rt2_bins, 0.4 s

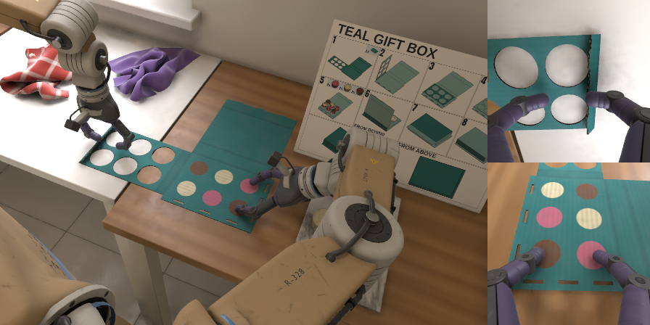R 474 -135 16, -12 73 -67, 99 16 0, 60, tips 0 -39 146, 0 38 147. L 415 200 14, 0 -1 -100, -17 98 -1, 40, tips 0 26 130, 0 -30 131. Base. Camera 17 -355 710, 58 30 -76, 53 -85 6

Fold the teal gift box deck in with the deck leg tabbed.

0 128 127 128 128 128 128 121 128 128 128 128 128 128 125 145 140 153 132 127 169 128 131 128 128 128 128 128 128 128
